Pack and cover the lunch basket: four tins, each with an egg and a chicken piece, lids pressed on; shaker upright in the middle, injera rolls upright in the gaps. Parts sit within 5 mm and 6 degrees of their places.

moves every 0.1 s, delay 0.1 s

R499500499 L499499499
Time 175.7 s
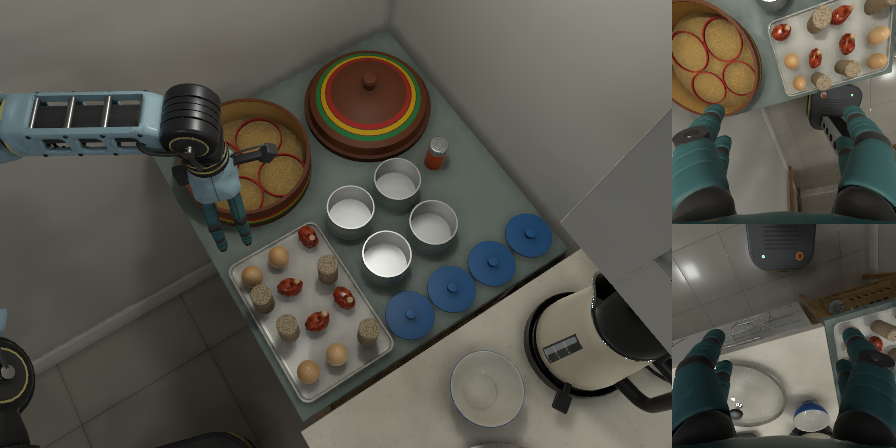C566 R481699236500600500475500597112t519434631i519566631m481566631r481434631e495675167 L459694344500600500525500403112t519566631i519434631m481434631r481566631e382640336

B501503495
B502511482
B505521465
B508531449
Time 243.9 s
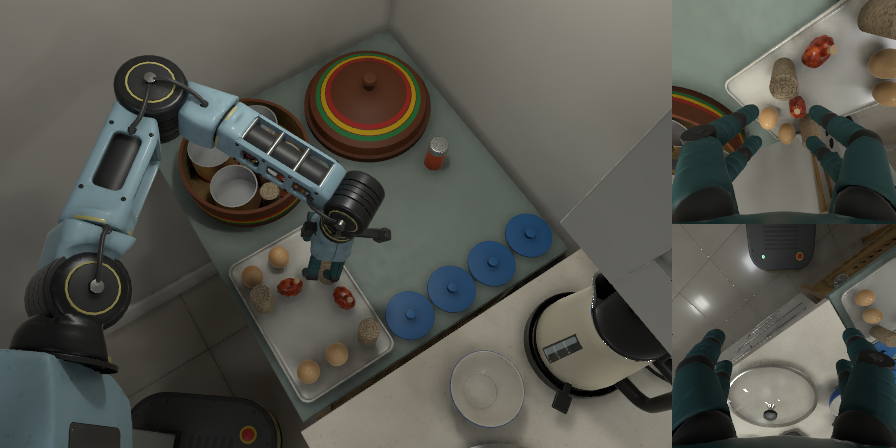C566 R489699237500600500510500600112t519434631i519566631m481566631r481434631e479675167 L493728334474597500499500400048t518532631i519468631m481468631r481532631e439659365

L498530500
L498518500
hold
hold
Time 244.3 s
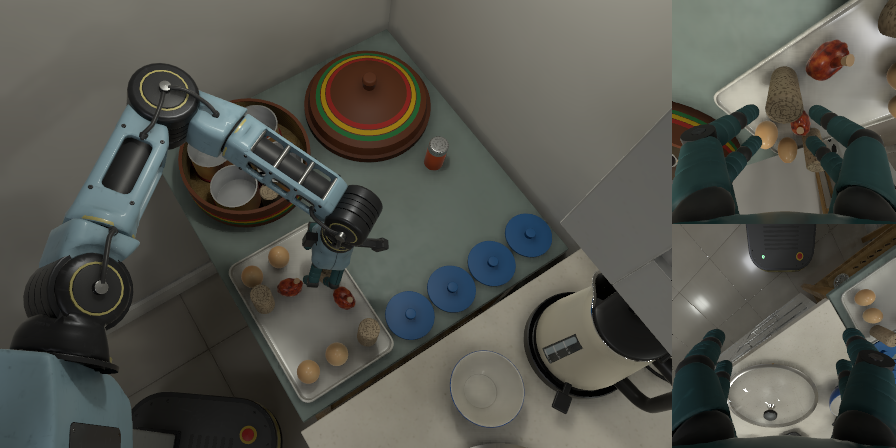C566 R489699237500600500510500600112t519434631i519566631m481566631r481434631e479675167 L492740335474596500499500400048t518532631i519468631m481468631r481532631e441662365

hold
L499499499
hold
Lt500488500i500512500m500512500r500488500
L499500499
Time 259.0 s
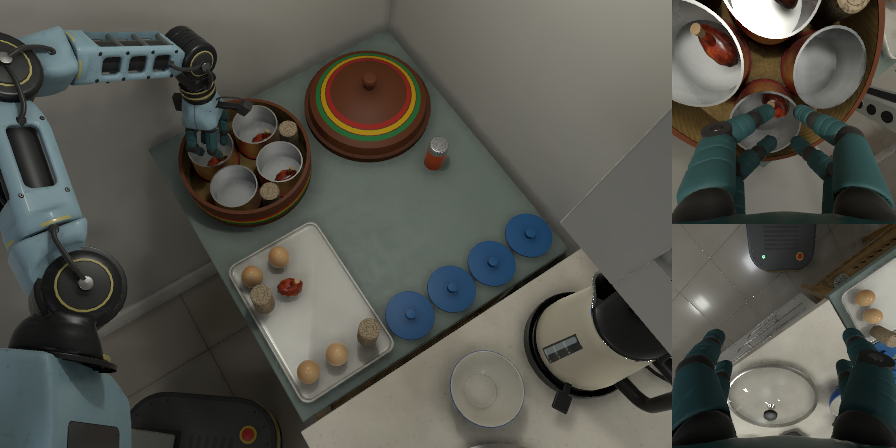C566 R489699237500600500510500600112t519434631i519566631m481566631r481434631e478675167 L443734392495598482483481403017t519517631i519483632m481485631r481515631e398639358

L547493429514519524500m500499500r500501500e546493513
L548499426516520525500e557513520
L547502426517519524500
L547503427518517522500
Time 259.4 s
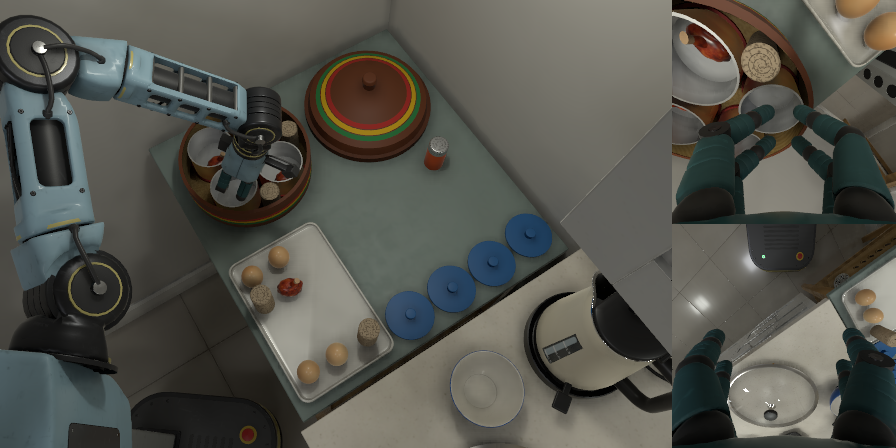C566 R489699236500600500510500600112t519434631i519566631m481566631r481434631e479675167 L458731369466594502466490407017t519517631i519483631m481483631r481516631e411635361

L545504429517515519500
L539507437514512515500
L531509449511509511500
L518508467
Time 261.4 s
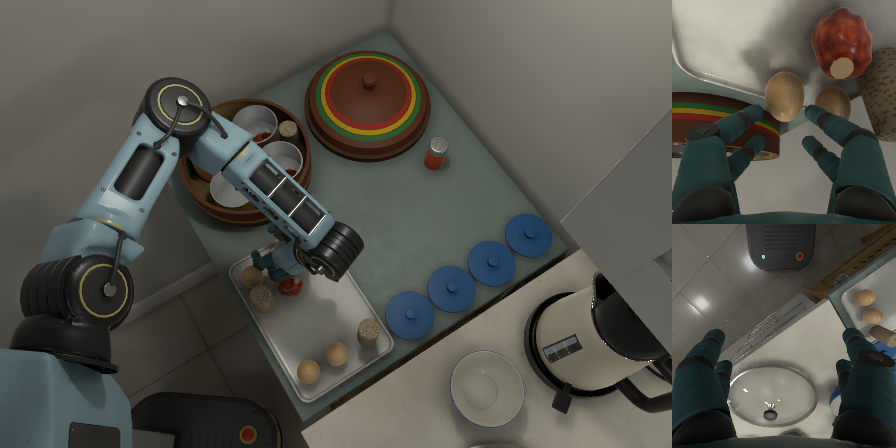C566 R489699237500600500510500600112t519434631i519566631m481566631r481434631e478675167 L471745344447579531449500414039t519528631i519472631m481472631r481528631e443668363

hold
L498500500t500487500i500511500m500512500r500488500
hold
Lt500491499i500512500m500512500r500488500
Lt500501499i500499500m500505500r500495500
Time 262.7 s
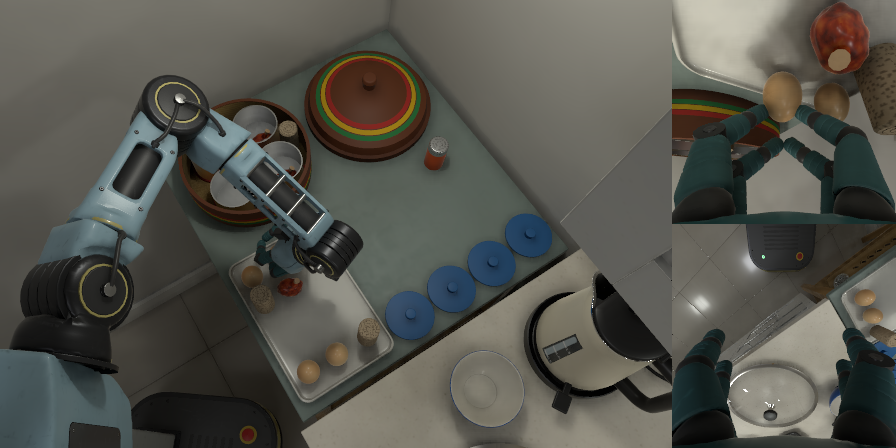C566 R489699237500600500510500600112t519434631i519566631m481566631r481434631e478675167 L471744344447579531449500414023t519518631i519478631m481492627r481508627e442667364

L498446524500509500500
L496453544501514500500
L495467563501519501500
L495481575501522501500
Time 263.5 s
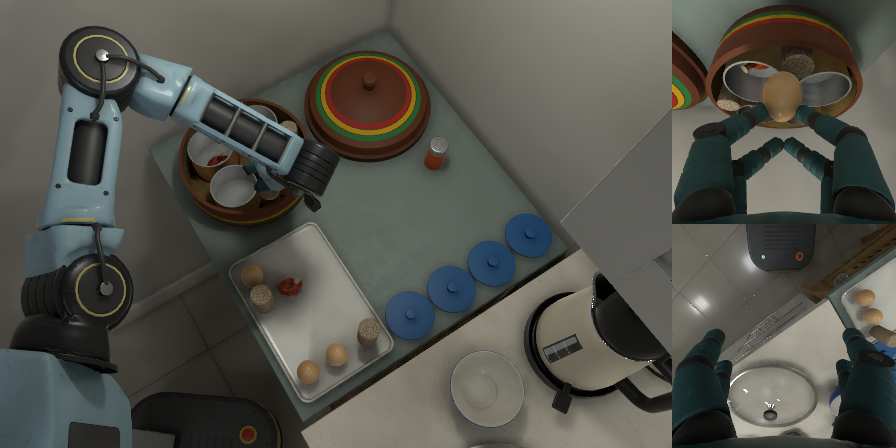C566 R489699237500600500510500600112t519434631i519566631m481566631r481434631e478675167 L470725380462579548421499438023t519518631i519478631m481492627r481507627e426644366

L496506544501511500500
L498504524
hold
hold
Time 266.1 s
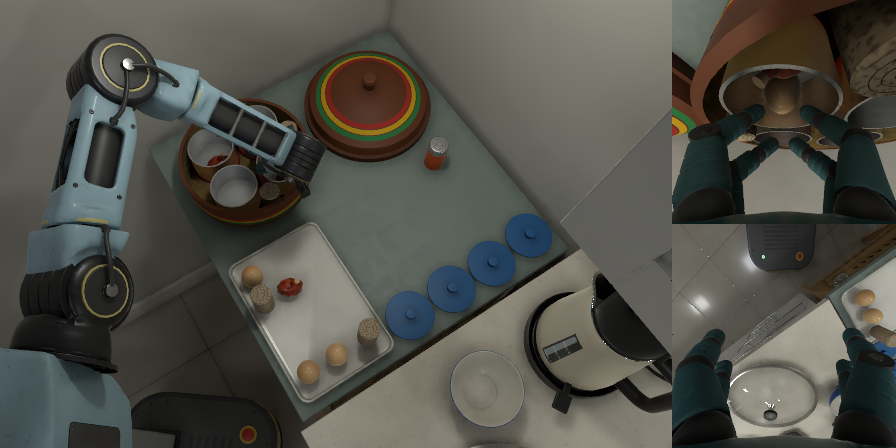C566 R489699237500600500510500600112t519434631i519566631m481566631r481434631e478675167 L469742395468579553414500449033t519523631i519474631m481487628r481513628e429648366

L500461451500480499500m500494502r500506502
L500468433499469499500r500504501e505510501
L500479420498459499500e512524503
L500487415498453500500e518527502
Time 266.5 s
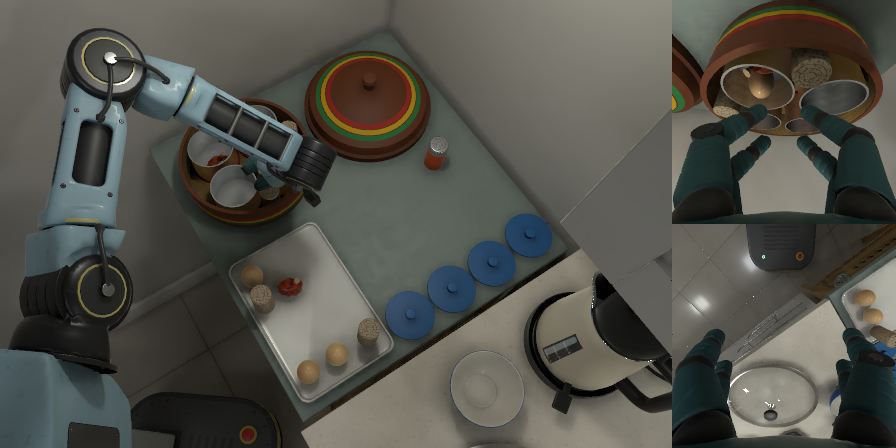C566 R489699236500600500510500600112t519434631i519566631m481566631r481434631e478675167 L469730378458580543429501429032t519524631i519476631m481478631r481522631e427645366

L500491414498449500500m500499500
L499492413499448500500
L499492412499449499500
L498494414499453499500
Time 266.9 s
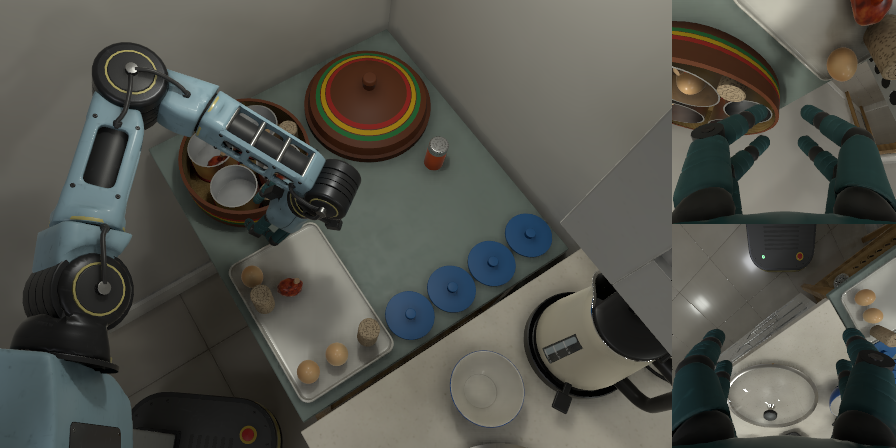C566 R489699237500600500510500600112t519434631i519566631m481566631r481434631e479675167 L469727349443581513478501402031t519524631i519476631m481477631r481523631e432653366

L498498424499461499500
L498502438499471500500
L499503460499483500500
hold
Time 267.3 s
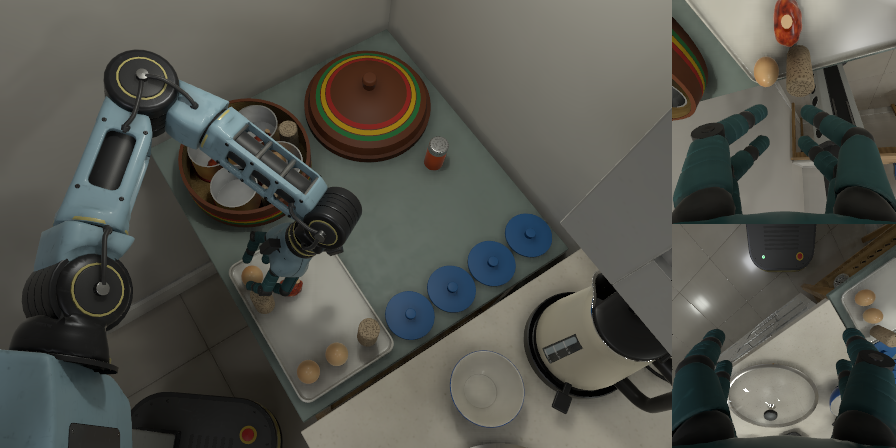C566 R489699236500600500510500600112t519434631i519566631m481566631r481434631e479675167 L468726325444582490520501402031t519524631i519476631m481477631r481523631e436656366

hold
L498500497499498500500
L498500498499499500500
hold
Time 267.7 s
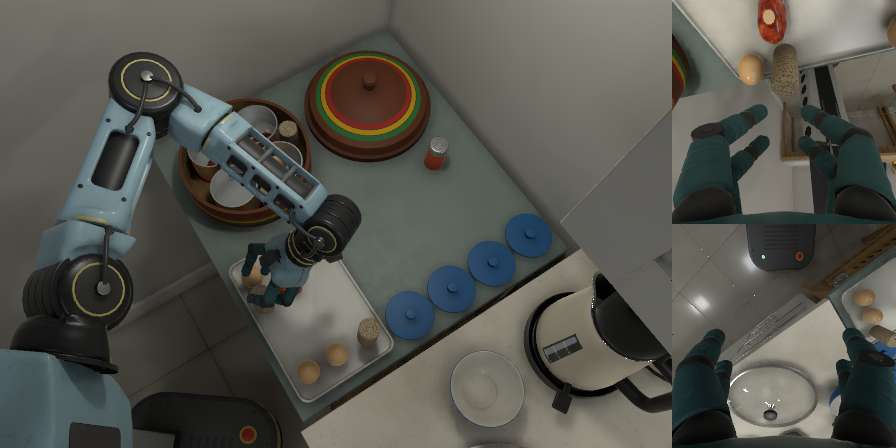C566 R489699237500600500510500600112t519434631i519566631m481566631r481434631e479675167 L468727321444582487524500403031t519524631i519476631m481477631r481523631e436657366

hold
L499500500t500508500i500492500m500491500r500509500
L498502499
L493510498m500493500
L488518496
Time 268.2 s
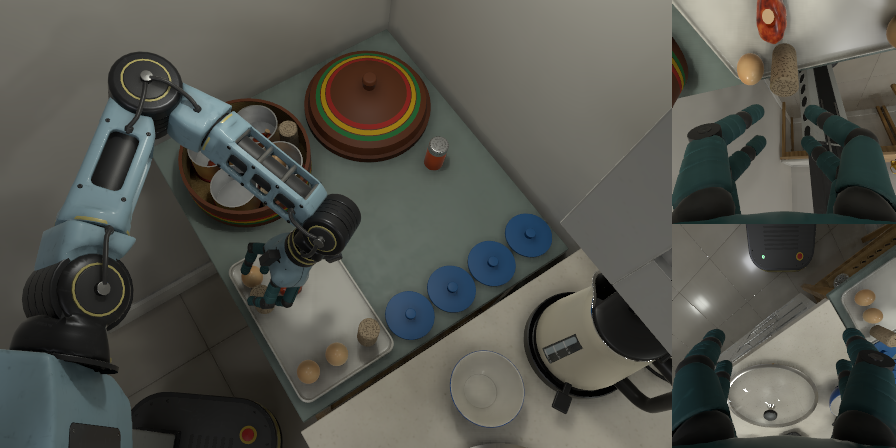C566 R489699237500600500510500600112t519434631i519566631m481566631r481434631e479675167 L468727321444582486525500403039t519528631i519473631m481473631r481527631e436657366

L486525495
L487526496
L491523497
L495517498
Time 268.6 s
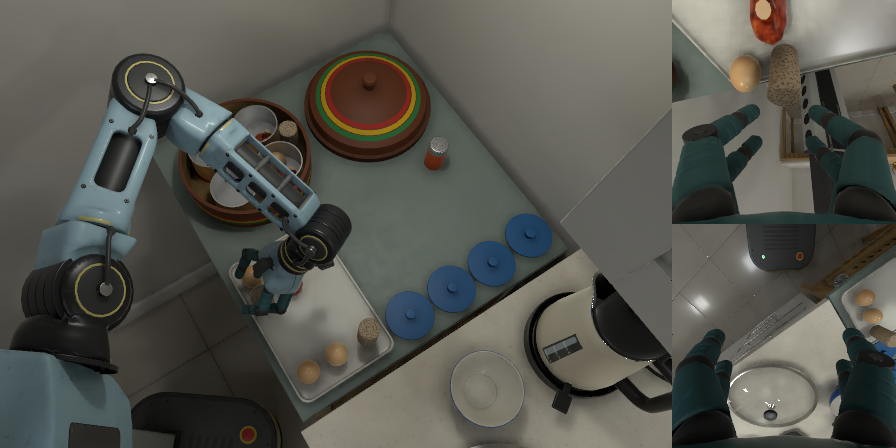C566 R489699237500600500510500600112t519434631i519566631m481566631r481434631e479675167 L465734320444582486525500403047t519532631i519469631m481468631r481532631e436658366

L498510498
hold
L499501499
hold
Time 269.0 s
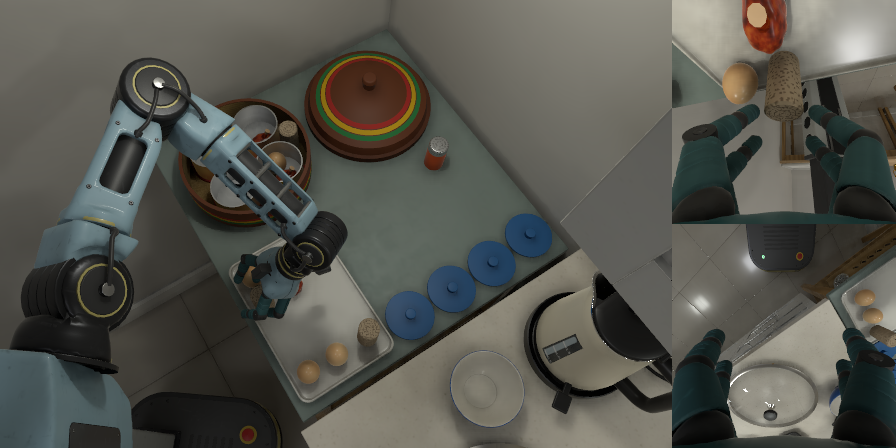C566 R489699237500600500510500600112t519434631i519566631m481566631r481434631e479675167 L464739320444582486525500403047t519532631i519468631m481468631r481532631e437660365

hold
Lt500488500i500512500m500512500r500488500
L499500500
Lt500488500i500512500m500512500r500488500
Lt500498499i500505498m500502499r500498499
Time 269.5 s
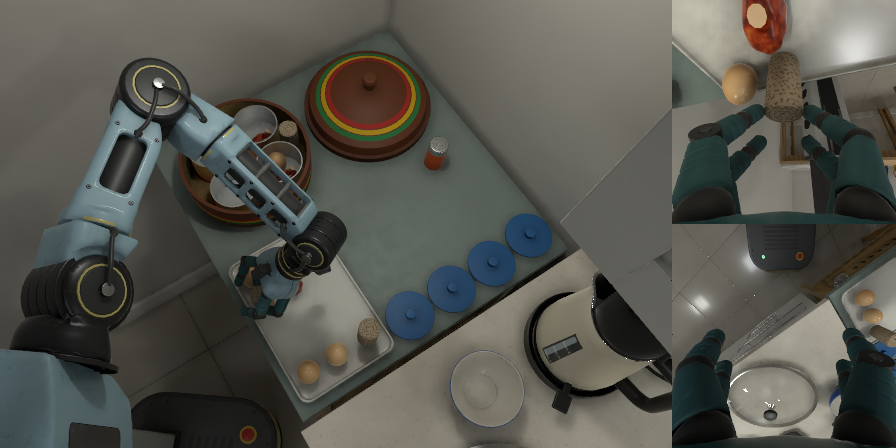C566 R489699237500600500510500600112t519434631i519566631m481566631r481434631e479675167 L464739320444582486525500403034t519524632i519474632m481476631r481524631e437660365

Lt500494497i500511496m500505497r500495497
Lt500490495i500518493m500510495r500490495
L499500499t500489496i500517494
Lt500487496i500519494m500509497r500491497
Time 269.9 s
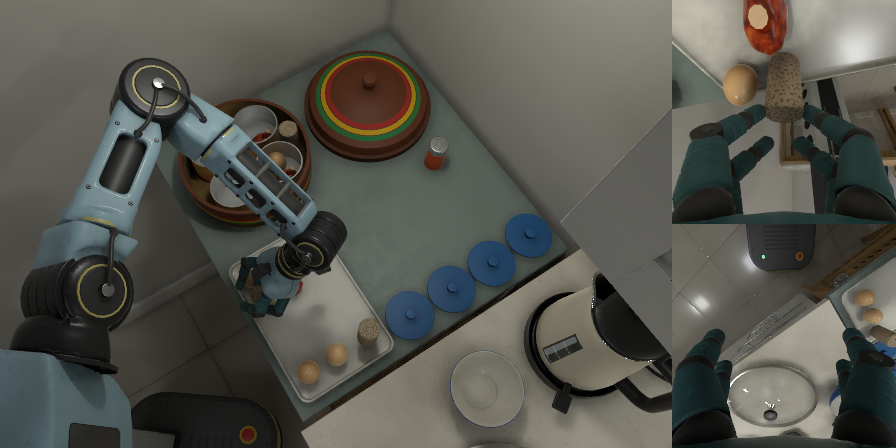C566 R489699236500600500510500600112t519434631i519566631m481566631r481434631e479675167 L464739320444582486525500403033t519524631i519475631m481482630r481519629e437660365

Lt500488497m500505499r500495499
L499498499
L499488499
L499475500500501500500
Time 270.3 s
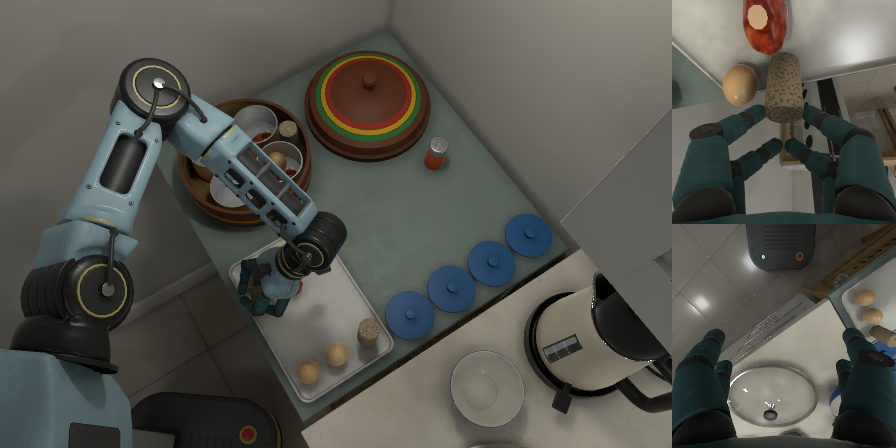C566 R489699237500600500510500600112t519434631i519566631m481566631r481434631e479675167 L464739320444582486525500403032t519524630i519475631m481491626r481509626e437660365

L497456507500504500500
L494443516500509500500
L489447537500516500500
L485460557500522501500e469471499
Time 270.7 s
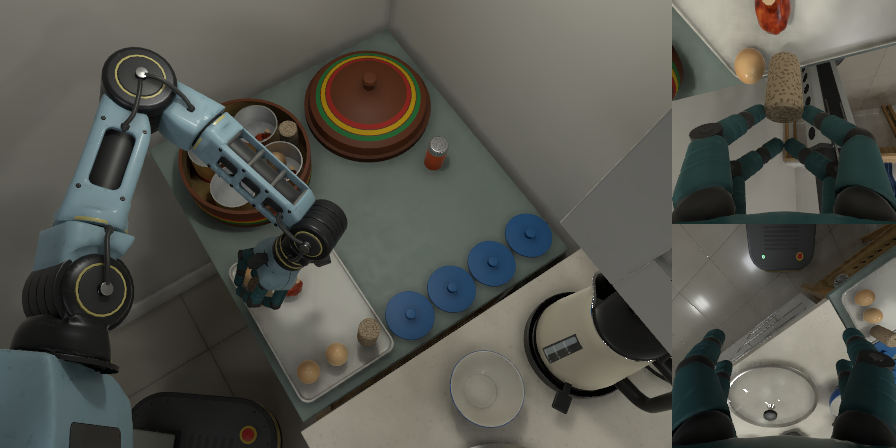C566 R489699237500600500510500600112t519434631i519566631m481566631r481434631e479675167 L463728322444582488521500402032t519524630i519476631m481492626r481508626e433654366

L481477573500528501500
L479489580501531501500
L478495582501534501500
L478497582501536501500
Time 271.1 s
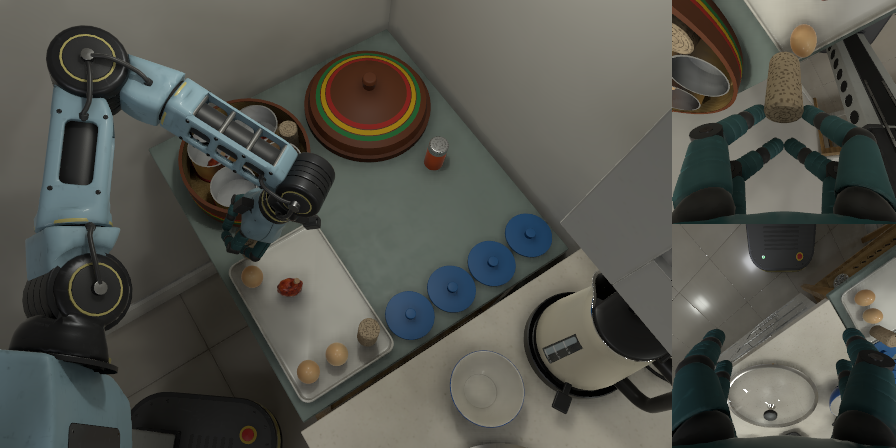C566 R489699237500600500510500600112t519434631i519566631m481566631r481434631e479675167 L458718344444583504493499400032t519524630i519476631m481492626r481508626e422643365

L478498582501537501500
L477498583501538501500e474475487
L477498584502537500500e474478486
L477498584502536500500e475481486
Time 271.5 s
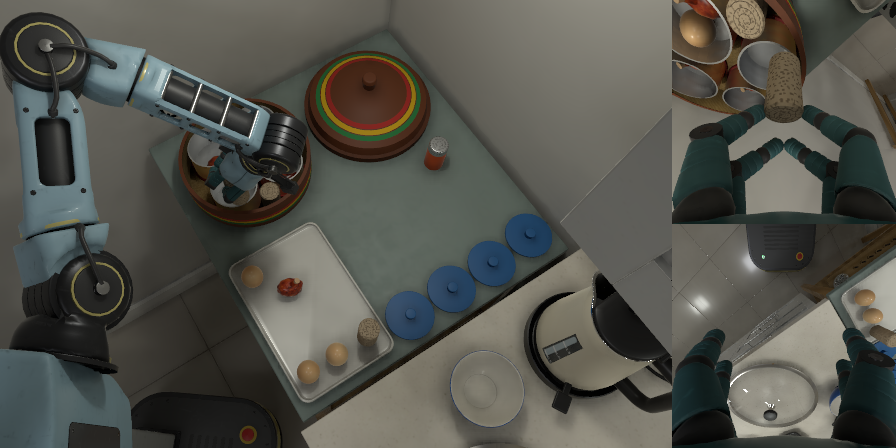C566 R489699236500600500510500600112t519434631i519566631m481566631r481434631e478675167 L452718372449582525454499411032t519524630i519475631m481492626r481508626e413634362

L477498583501533500500e479485487
L478497581501530500500e484490490
L480497573501524500500e489495494
L483497560502518500500e493498497
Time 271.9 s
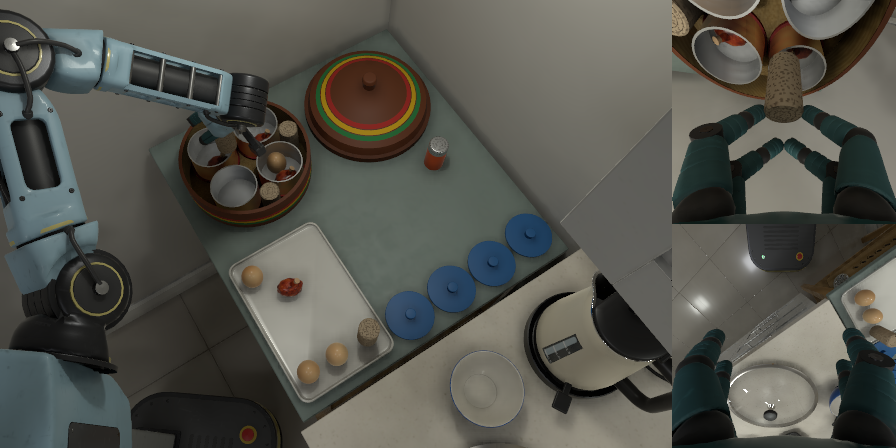C566 R489699237500600500510500600112t519434631i519566631m481566631r481434631e479675167 L445718401463583542424499435032t519524630i519475631m481492626r481508626e406628358

L488498538502511500500e496501499
hold
hold
hold
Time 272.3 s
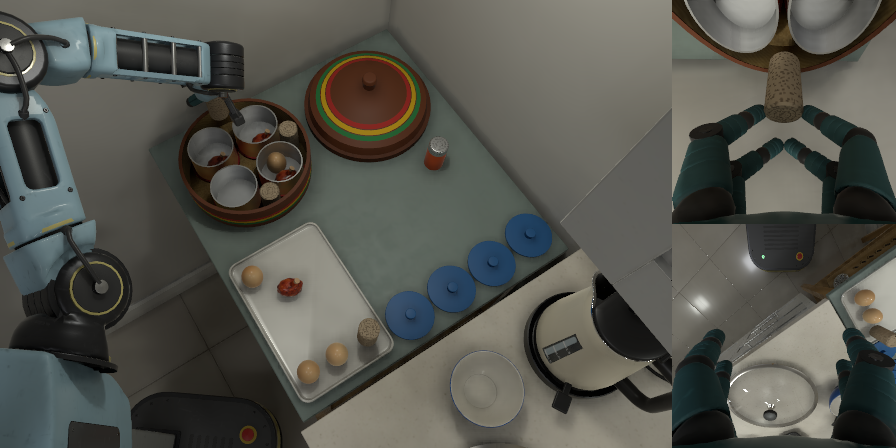C566 R489699237500600500510500600112t519434631i519566631m481566631r481434631e478675167 L442717417470582549415499448032t519524630i519475631m481492626r481508626e404628357

hold
L499499500
L499506500
L499519501
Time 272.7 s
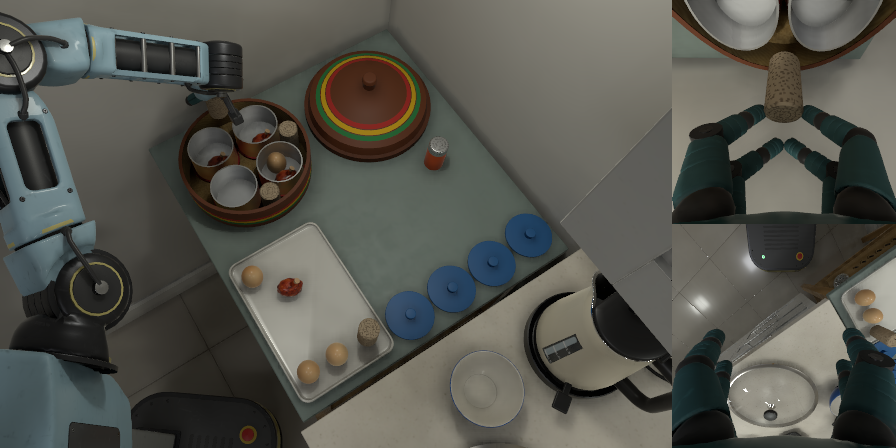C566 R489699236500600500510500600112t519434631i519566631m481566631r481434631e479675167 L442717417470582549414500448032t519524630i519475631m481492626r481508626e404628357

L499532500
L500541500
L500541499
L499536499
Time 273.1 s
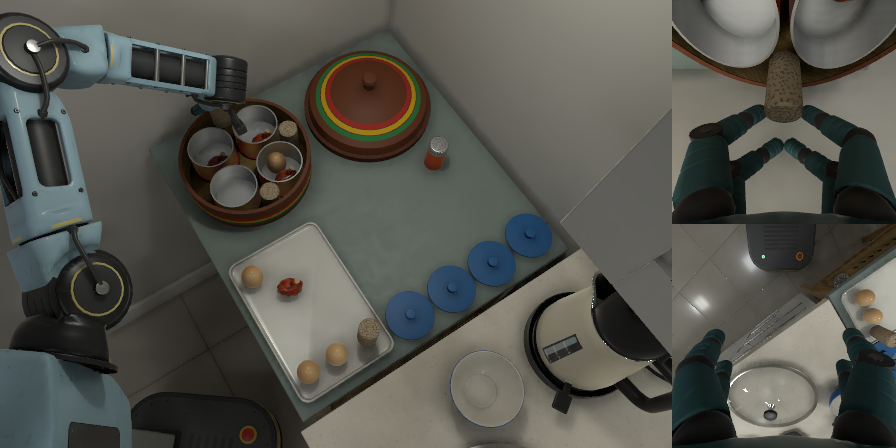C566 R489699237500600500510500600112t519434631i519566631m481566631r481434631e479675167 L442728418470582549414500448032t519524630i519475631m481492626r481508626e408632360

L498528498
L498521498
L499513498e503510504
Le500506502
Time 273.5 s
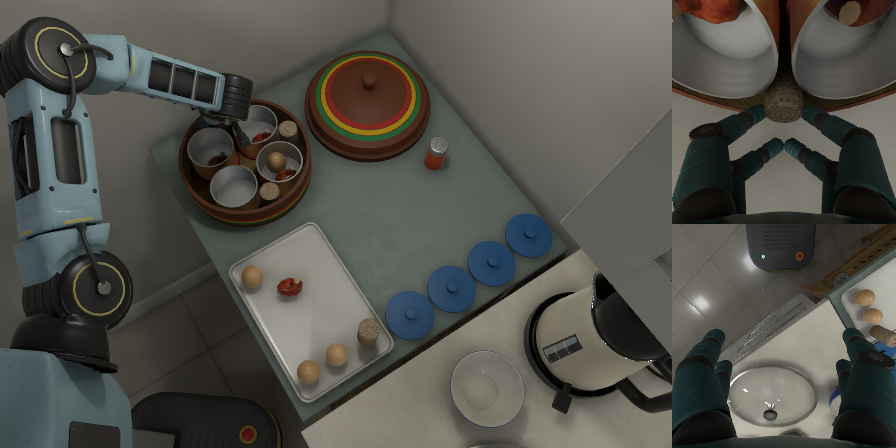C566 R489699237500600500510500600112t519434631i519566631m481566631r481434631e478675167 L442737418470582549414500448032t519524630i519475631m481492626r481508626e413637362

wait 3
Lt500494499i500510498
L499498499t500501500i500501500
Lt500502500i500498500m500498500r500502500
L499496499t500504500i500496500m500495501r500505501
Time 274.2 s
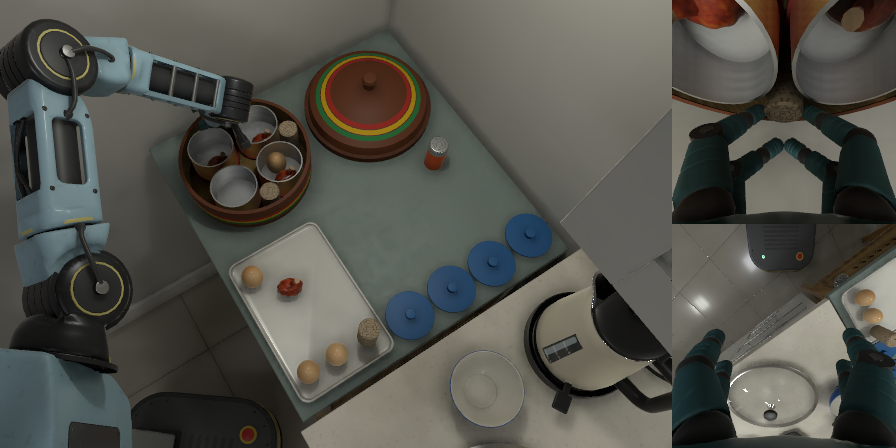C566 R489699237500600500510500600112t519434631i519566631m481566631r481434631e478675167 L442739418470582549414500448034t519525631i519474631m481492626r481508626e413638363

L500492498t500505500i500494500m500487503r500513503
L501486494t500505500m500484503r500515503
L507477482498499499500t500501500i500499500m500486503r500514503
L514471466496497498500m500490502r500510502
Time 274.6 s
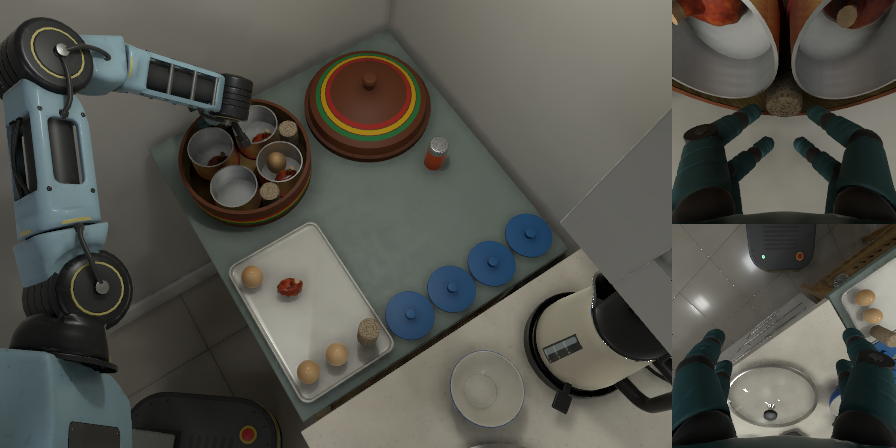C566 R489699237500600500510500600112t519434631i519566631m481566631r481434631e478675167 L442736417470582549414500448045t519530631i519469631m481479629r481520629e412637362

L523475446491493497500
L529486431487489496500m500496501r500504501e496500499
L533497423483485494500e501510504
L535504420480482493500
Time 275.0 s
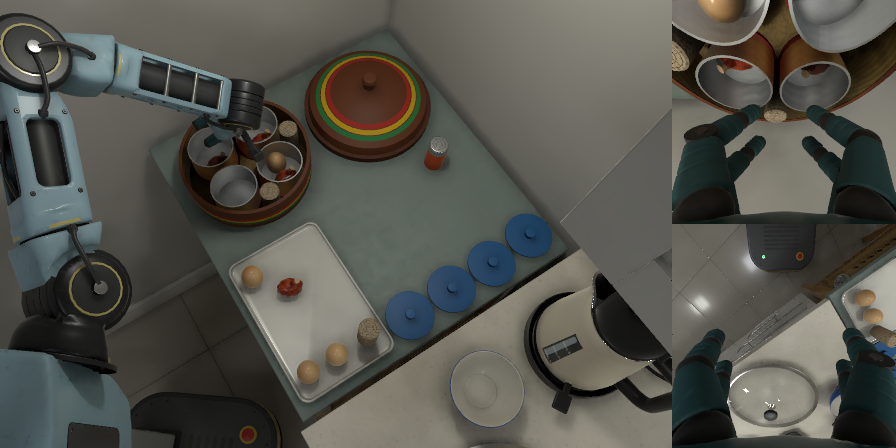C566 R489699236500600500510500600112t519434631i519566631m481566631r481434631e478675167 L450729399470587538419498441043t519529631i519470631m481472631r481528631e409633360

L535507419479480491500
L535507419478479489500
L534507418479478488500
L534507417479478487500e506515505
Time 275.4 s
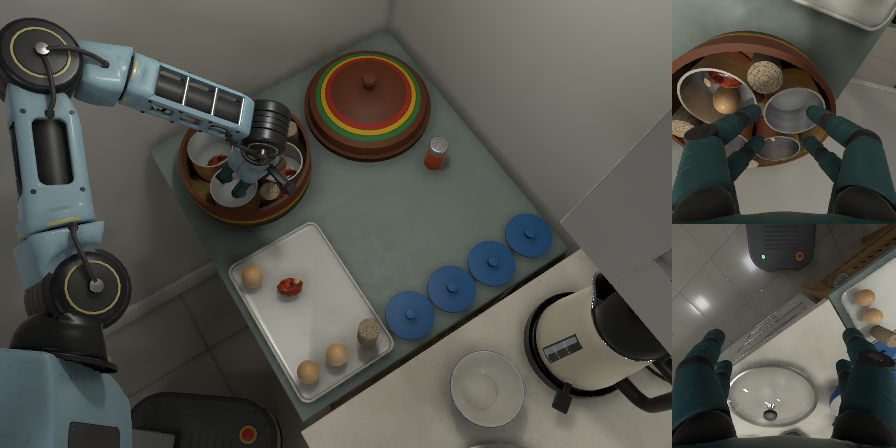C566 R489699237500600500510500600112t519434631i519566631m481566631r481434631e478675167 L462732371474596511433490426043t519529631i519470631m481471631r481529631e411637362

L534508417481479487500e508517506
L533508419483481487500e510517506
L529507428487484489500
L524505440490488492500
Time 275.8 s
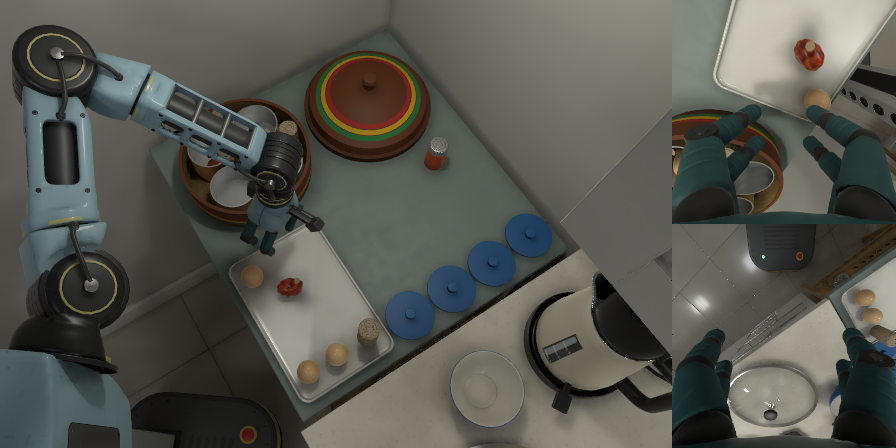C566 R489699237500600500510500600112t519434631i519566631m481566631r481434631e479675167 L473734344488598487450483415043t519529631i519470631m481471631r481529631e413642364

L515503461494492495500
L507501479
hold
L499500498499500499500
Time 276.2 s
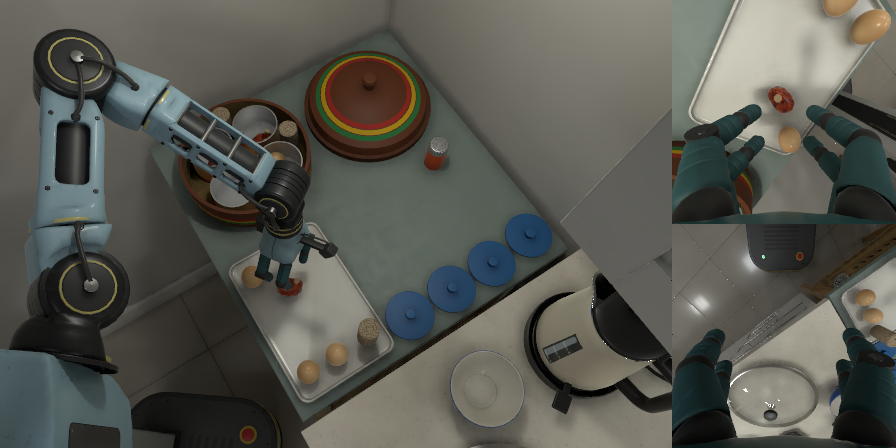C566 R489699236500600500510500600112t519434631i519566631m481566631r481434631e478675167 L478736332495598480456480412043t519529631i519470631m481471631r481529631e418646365

hold
hold
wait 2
Lt500495500i500506500m500506500r500494500
L499503499t500499500i500503499m500502500r500498500
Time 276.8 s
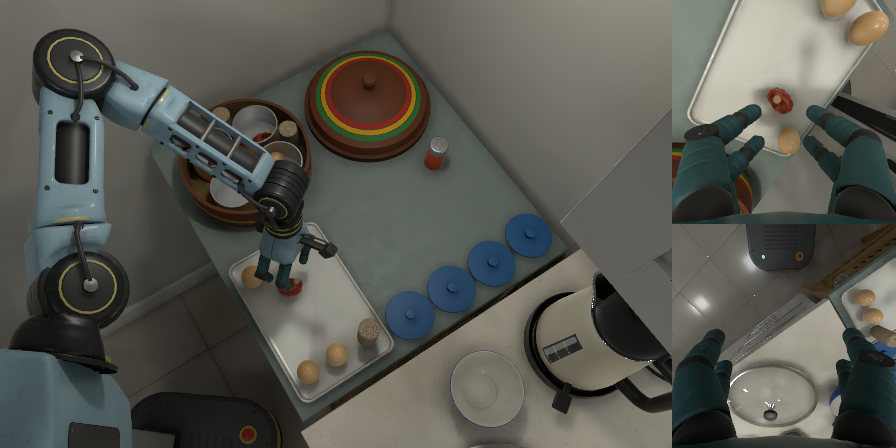C566 R489699237500600500510500600112t519434631i519566631m481566631r481434631e478675167 L478736331495598479456479413043t519529631i519470631m481471631r481529631e417646365

L499517499t500494499i500510498m500509498r500491498
L499530499t500496500i500505500m500505500r500495500
L497534498i500504500
L496528498t500497501i500503501m500503501r500497501
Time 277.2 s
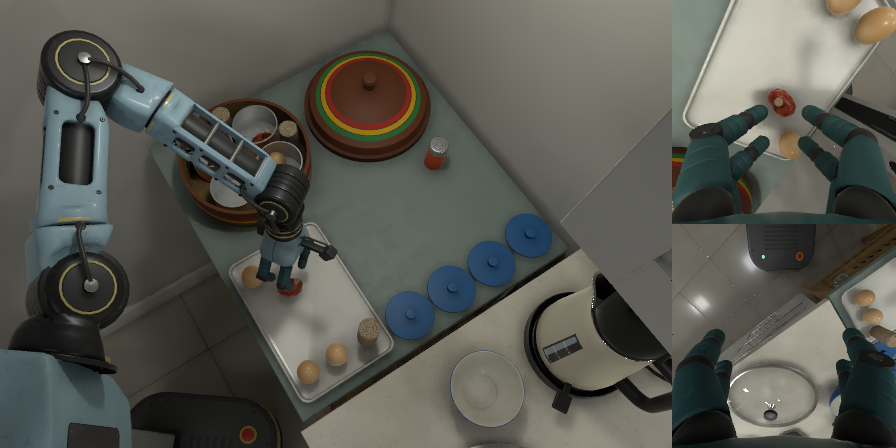C566 R489699236500600500510500600112t519434631i519566631m481566631r481434631e478675167 L478739331495598479456479413032t519525630i519477630m481477630r481523630e420647366

L495516498i500501500m500500501r500500501
Lt500495499i500508498m500508498r500493498
Lt500499500i500501500m500501500r500499500
Lt500495499i500507498m500508498r500492498
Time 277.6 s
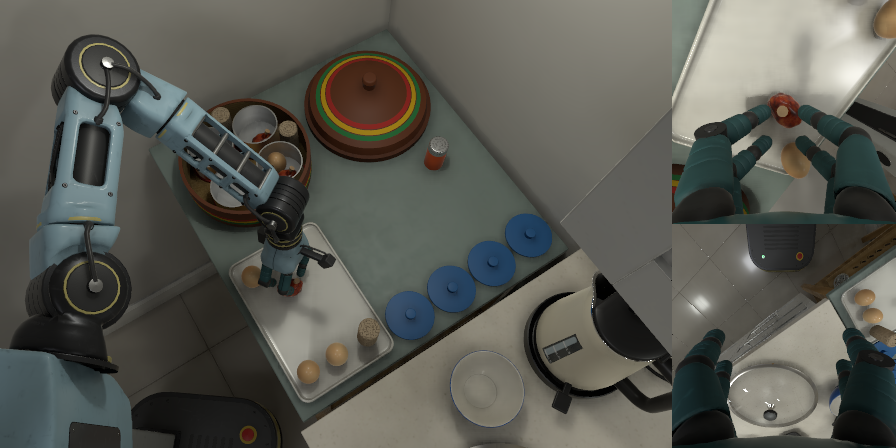C566 R489699237500600500510500600112t519434631i519566631m481566631r481434631e478675167 L478748331495598479456479413023t519520631i519481631m481480631r481520631e423649366

Lt500500501i500498501m500498501r500501501
Lr500502501
L499500499t500496500i500502501m500503501r500498501
L499501499
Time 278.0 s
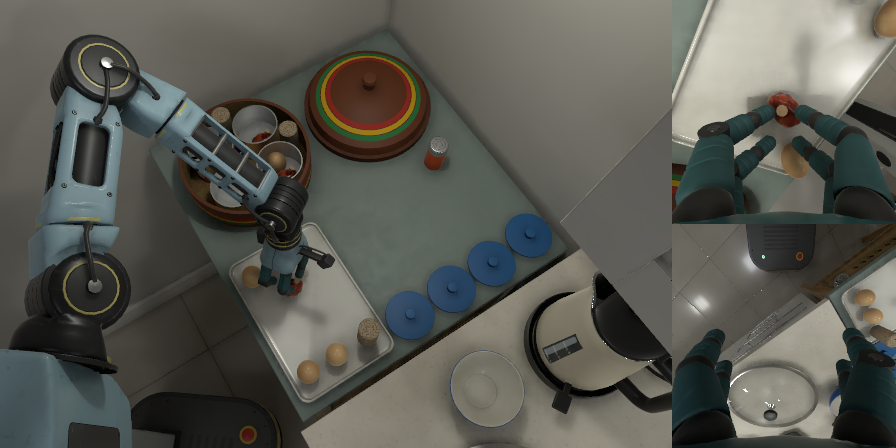C566 R489699237500600500510500600112t519434631i519566631m481566631r481434631e478675167 L477748331495598479456479413020t519519631i519483630m481483631r481517631e423649366

Lt500494500i500504500r500495500
Lt500495500i500504500m500505500r500495500
L499500500t500496500i500504500r500495500
Lt500499500i500501500m500501500r500499500
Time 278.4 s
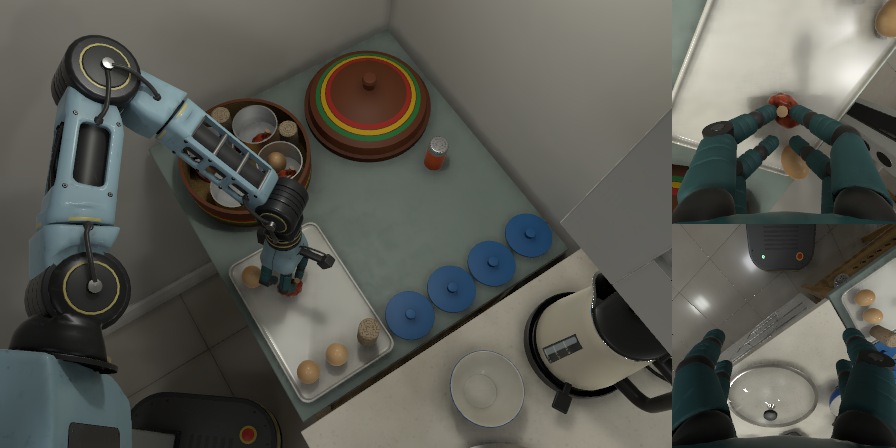C566 R489699237500600500510500600112t519434631i519566631m481566631r481434631e478675167 L477748331495598479456479413011t519513631i519486631m481487631r481513631e423649366

Lt500497498i500505498m500505498r500496498
Lt500493497i500510496m500509496r500492496
L499498499r500492496
L499490499i500510496m500506497r500494497
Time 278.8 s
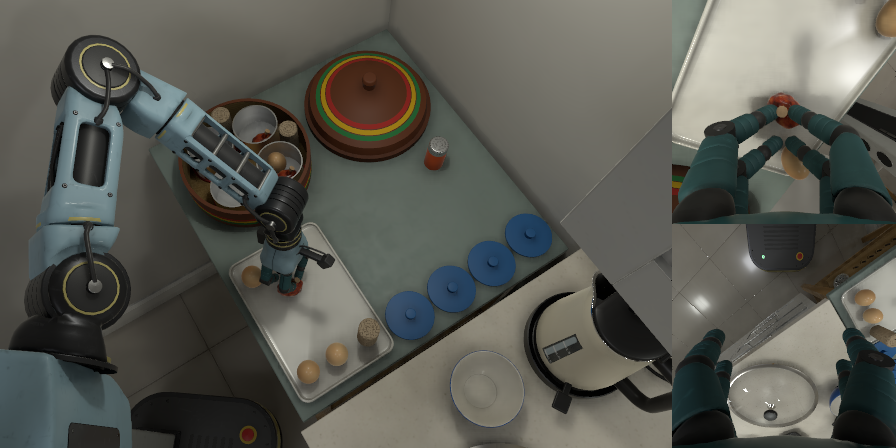C566 R489699237500600500510500600112t519434631i519566631m481566631r481434631e478675167 L477749331495598479456479413008t519511631i519487631m481493630r481508629e423649366

L499479500t500493498
L495464506500498500500r500495498
L489453515500496500500e465480492
L478455531500493500500e454476487
